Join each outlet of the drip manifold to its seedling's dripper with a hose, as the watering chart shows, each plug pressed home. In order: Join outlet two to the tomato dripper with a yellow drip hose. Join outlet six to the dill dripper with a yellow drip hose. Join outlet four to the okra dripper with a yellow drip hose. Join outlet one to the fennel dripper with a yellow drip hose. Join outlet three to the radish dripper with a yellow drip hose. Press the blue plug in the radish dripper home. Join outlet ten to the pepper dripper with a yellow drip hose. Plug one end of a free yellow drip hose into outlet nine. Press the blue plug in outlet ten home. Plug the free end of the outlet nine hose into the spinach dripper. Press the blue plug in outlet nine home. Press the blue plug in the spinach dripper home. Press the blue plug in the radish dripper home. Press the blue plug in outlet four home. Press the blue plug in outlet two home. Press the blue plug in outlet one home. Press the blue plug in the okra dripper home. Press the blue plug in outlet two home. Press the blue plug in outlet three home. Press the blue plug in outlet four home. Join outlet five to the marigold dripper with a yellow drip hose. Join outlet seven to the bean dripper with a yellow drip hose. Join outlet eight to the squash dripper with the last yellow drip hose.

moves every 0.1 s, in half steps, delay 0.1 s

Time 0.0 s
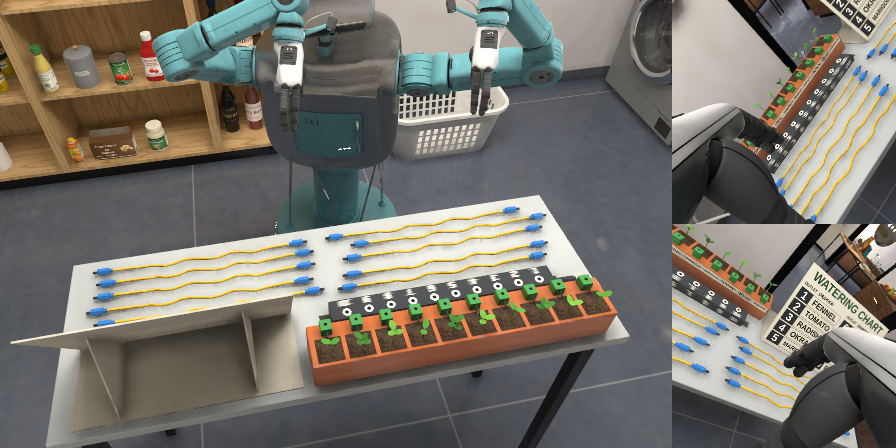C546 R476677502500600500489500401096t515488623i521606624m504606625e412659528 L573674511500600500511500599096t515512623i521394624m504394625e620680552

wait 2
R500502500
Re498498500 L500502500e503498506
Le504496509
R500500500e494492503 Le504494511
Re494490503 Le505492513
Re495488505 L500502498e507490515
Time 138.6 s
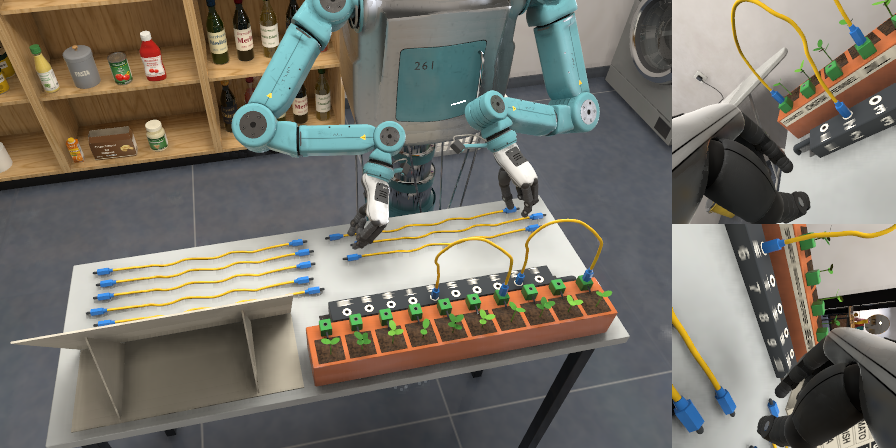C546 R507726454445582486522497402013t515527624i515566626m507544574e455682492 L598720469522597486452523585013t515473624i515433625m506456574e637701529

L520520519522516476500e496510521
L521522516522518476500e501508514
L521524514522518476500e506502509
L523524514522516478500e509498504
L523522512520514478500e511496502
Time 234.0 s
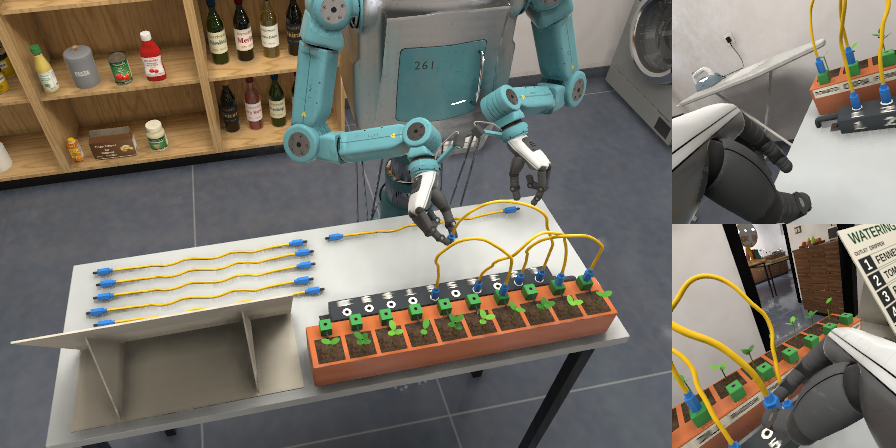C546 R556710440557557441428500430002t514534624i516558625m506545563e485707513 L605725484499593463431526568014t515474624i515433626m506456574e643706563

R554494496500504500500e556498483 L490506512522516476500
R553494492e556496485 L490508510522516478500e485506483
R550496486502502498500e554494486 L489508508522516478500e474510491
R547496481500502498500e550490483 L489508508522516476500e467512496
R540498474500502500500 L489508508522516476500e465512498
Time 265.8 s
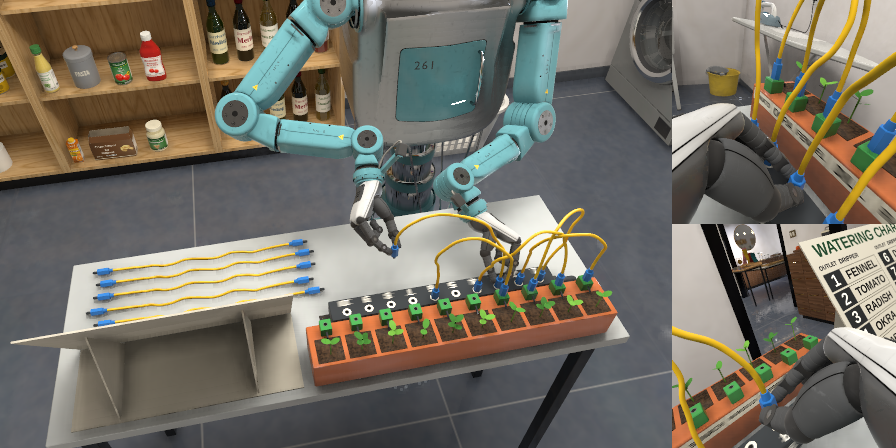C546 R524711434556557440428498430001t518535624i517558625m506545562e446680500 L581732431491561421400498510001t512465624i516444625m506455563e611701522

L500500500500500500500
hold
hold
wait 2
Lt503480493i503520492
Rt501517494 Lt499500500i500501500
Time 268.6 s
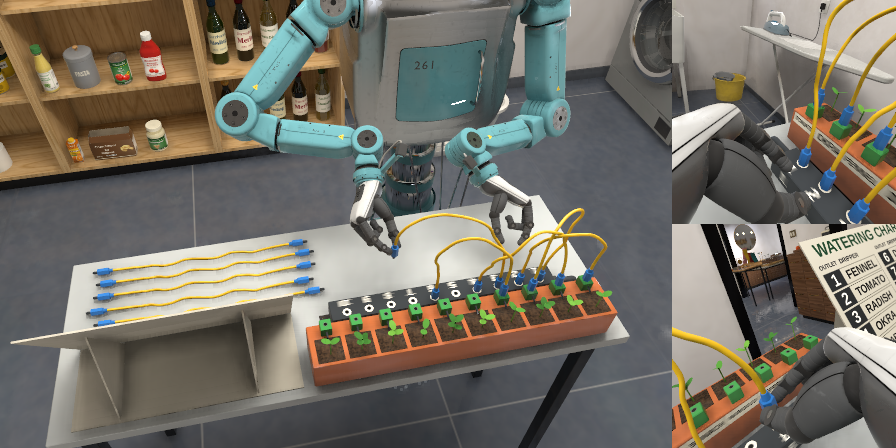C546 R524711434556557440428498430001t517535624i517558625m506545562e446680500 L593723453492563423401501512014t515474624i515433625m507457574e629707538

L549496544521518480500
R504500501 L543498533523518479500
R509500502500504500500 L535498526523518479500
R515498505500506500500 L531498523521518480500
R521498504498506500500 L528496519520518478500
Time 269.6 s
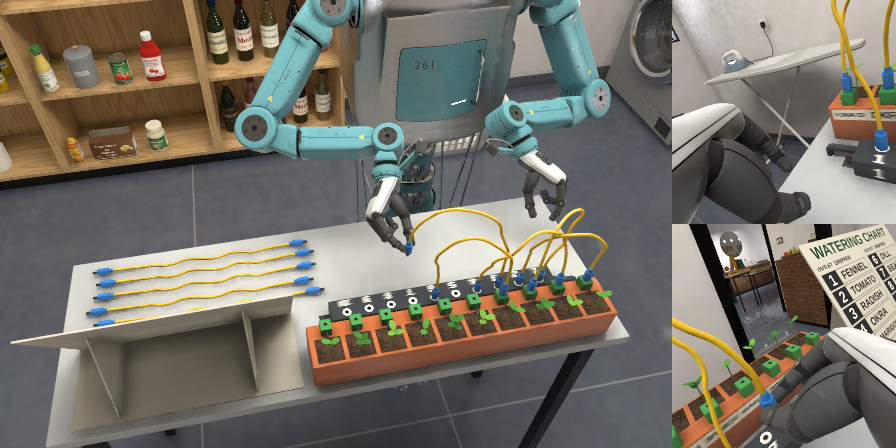C546 R533710436549556434422496438001t517535624i517558625m506545562e460690497 L612723468501590456417525550014t515474624i515433625m507457574e651699542

R539500503498514500500e563534500 L520500507521520480500
R538502499498514500500e567538510 L518500507521520480500
R540504497498512500500e566538516 L518498507523518479500
R537504493498510500500e564532516 L517498505523518479500
R533502492498510500500e560526517 L517500505523518479500
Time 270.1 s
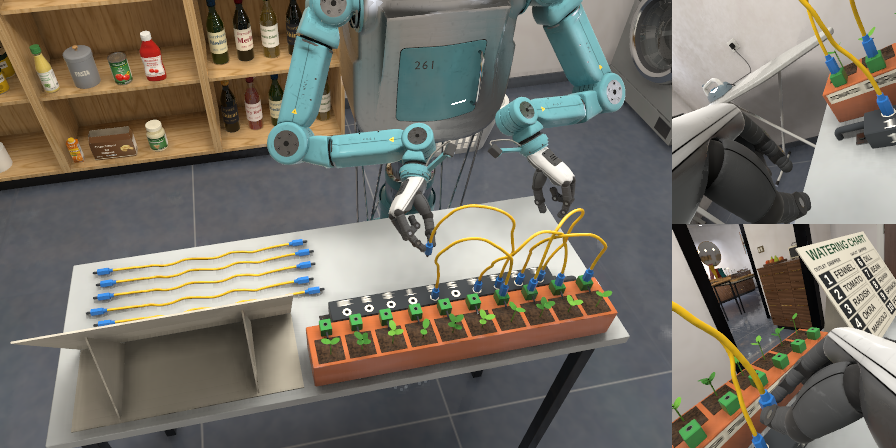C546 R543711435541555428415495448001t517535624i517558625m506545562e478699499 L617723471513595473433528569014t515474624i515433625m507457574e656694539

R529500491498510500500e554520516 L515500505523518479500
R527500491498508500500e545514512 L513500506523518479500
R521500492498506500500e536510509 L515500503521518480500
R517500493498504500500e530508509 L515502503521518482500
R513500495e522504506 L514500501523518481500
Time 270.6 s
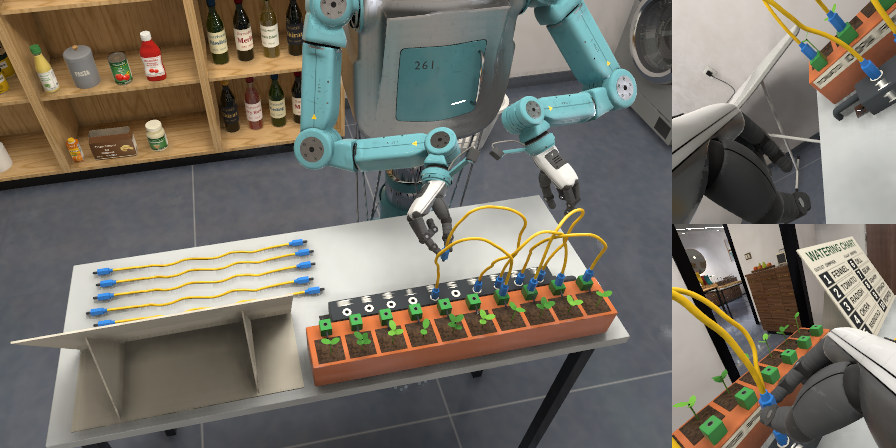C546 R550711432535554424411494455001t517536624i517558625m506545562e490703503 L623723473530595490453523585014t515474624i515433625m507457574e660690536

L513500502523518479500
L511500502521518480500
L511500502521518480500
L511502502519516482500
L509502502517514485500
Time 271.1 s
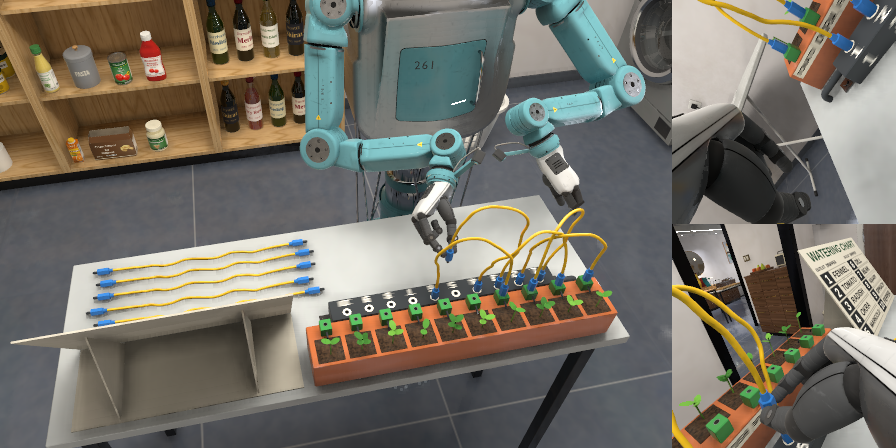C546 R551711432535554424411494455001t517536624i517558625m506545562e491703503 L626723474547588502472513595014t515474624i515433625m507457574e661686532

L507500503516512487500
L506500501512512490500
L506502501510510490500
L504502501509506492500
L502500500505504495500
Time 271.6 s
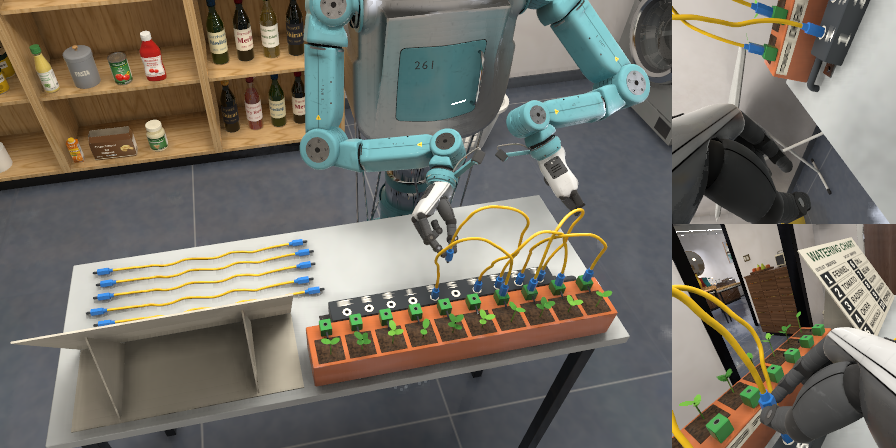C546 R551711432535554424411494455001t517536624i517558625m506545562e491703503 L629723475556583507482504598014t515474624i515433625m507457574e661685530

L500500500
hold
hold
R503500493
R508500486500502500500
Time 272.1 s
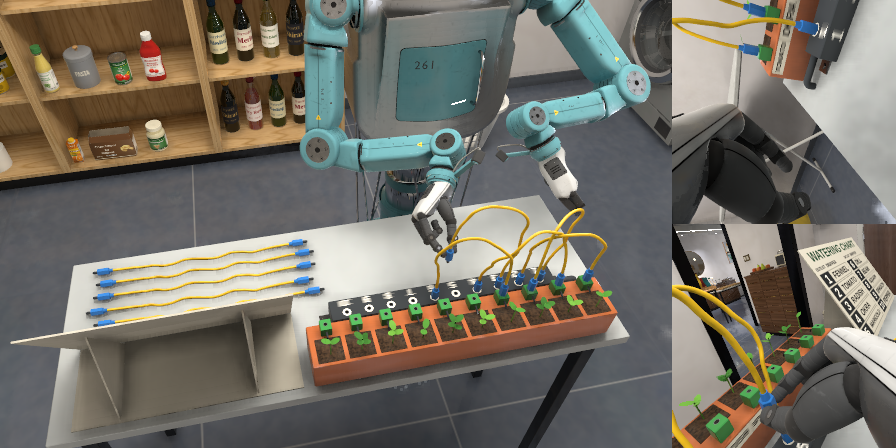C546 R551711432535554424411494455001t517536624i517558625m506545562e491703503 L629723475557582507483504598014t515474624i515433625m507457574e661685530

R511500482498502500500
R510498480
R512500475498500500500
R513502471498500500500
R515502471498500500500
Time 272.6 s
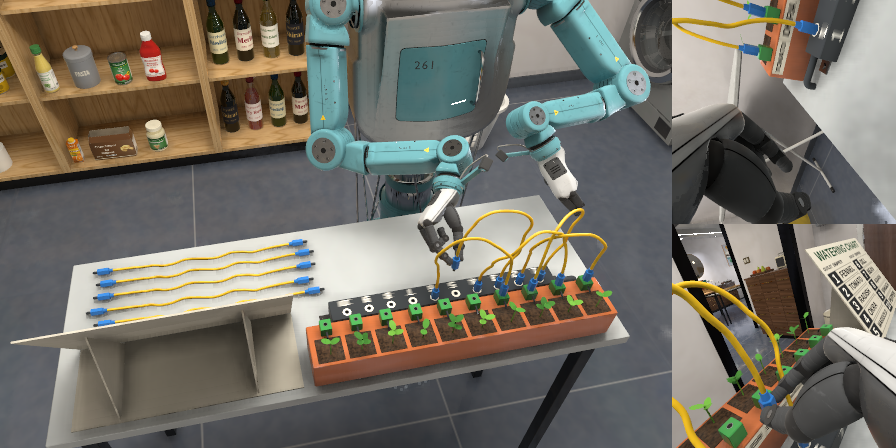C546 R554711425534553422411493456001t517536624i517558625m506545562e495702500 L629723475557582507483504598014t515474624i515433625m507457574e661685530

R517502470
R519502470
R517500470
R515502471e517486483
R513504473e517486483
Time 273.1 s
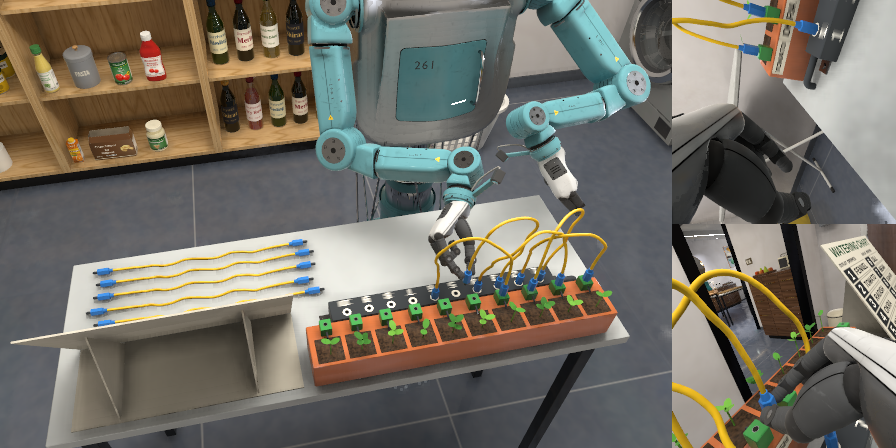C546 R559712417534553422411492456001t517536624i517558625m506545562e501699496 L629723475557582507483504598014t515474624i515433625m507457574e661685530

R512504477e516490487
R511502484
R510500486
R506500489
hold
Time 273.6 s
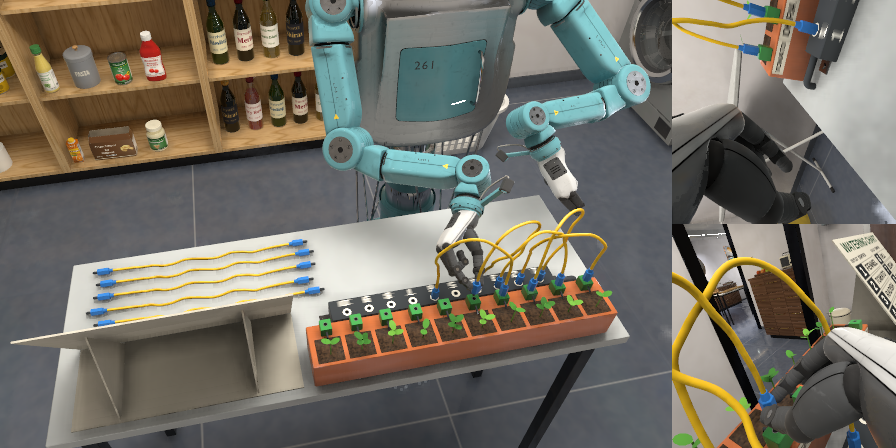C546 R561712412534553422411492456001t517536624i517558625m506545562e504697494 L629723475557582507483504598014t515474624i515433625m507457574e661685530

hold
R500500500
hold
R500502500
R502504500504500499500
R502506502506500499500
R500506502
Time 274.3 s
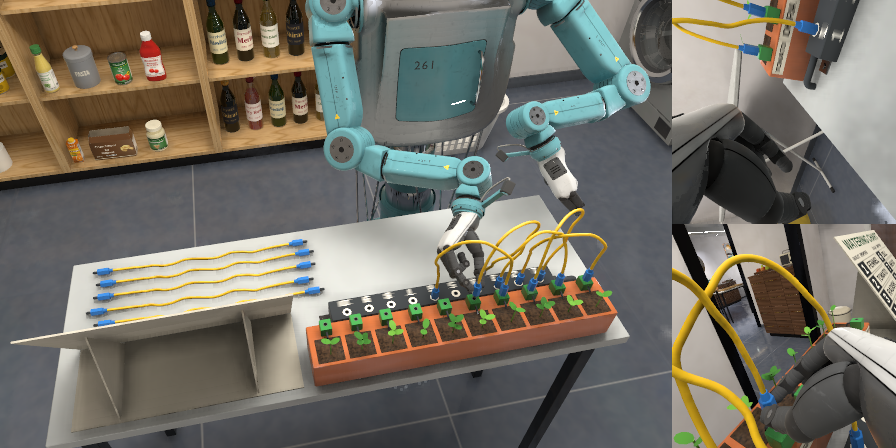C546 R562713412534555424411494456001t517536624i517558625m506545562e505697494 L629723475557582507483504598014t515474624i515433625m507457574e661685530

R498504502502500500500
R498504500
R500506500
R500508500
R502508500
